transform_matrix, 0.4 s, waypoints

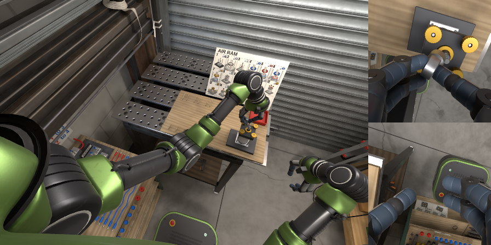R 401 -337 186, 0 0 -100, -94 -34 0, 29, tips 0 -24 145, 12 22 146, -12 22 147. L 613 -134 215, 0 1 -100, 8 -100 -1, 3, tips 0 10 145, 12 -10 147, -12 -11 146. Base. Camera 102 18 859, 53 16 -83, 29 -96 0
right matrix: 0.344 -0.939 -0.003 0.401 -0.939 -0.344 -0.002 -0.337 0.001 0.003 -1.000 0.186; gripper: 0.029; thumb: 0.000 -0.024 0.145; index: 0.012 0.022 0.146; middle: -0.012 0.022 0.147
left matrix: 0.997 0.080 -0.005 0.613 0.080 -0.997 0.007 -0.134 -0.004 -0.008 -1.000 0.215; gripper: 0.003; thumb: 0.000 0.010 0.145; index: 0.012 -0.010 0.147; middle: -0.012 -0.011 0.146
base: 0.000 0.000 0.000

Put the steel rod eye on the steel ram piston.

right matrix: 0.344 -0.939 -0.003 0.400 -0.939 -0.344 -0.003 -0.336 0.002 0.003 -1.000 0.187; gripper: 0.028; thumb: 0.000 -0.023 0.145; middle: -0.012 0.021 0.147
left matrix: 0.998 0.066 -0.003 0.610 0.066 -0.998 0.006 -0.160 -0.002 -0.006 -1.000 0.213; gripper: 0.000; thumb: 0.000 0.003 0.142; index: 0.012 -0.001 0.143; middle: -0.012 -0.006 0.144
base: 0.000 0.000 0.001
